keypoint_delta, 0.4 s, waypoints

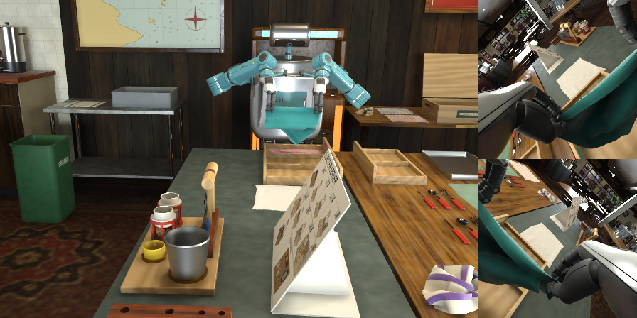R 137 338 1892, -1 100 0, 0 0 -100, 1, tips 16 39 123, 21 54 125, 4 54 124. L 336 339 1880, 0 100 0, 11 0 99, 0, tips 16 -40 123, 21 -55 125, 4 -55 125. Base. Camera 601, 0 28 96, 100 -1 0

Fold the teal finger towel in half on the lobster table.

R498500500500501495500501504t500510496i499492497m500497498 L498500500500500500500500500t501491497i499507497m500503499 B502405500
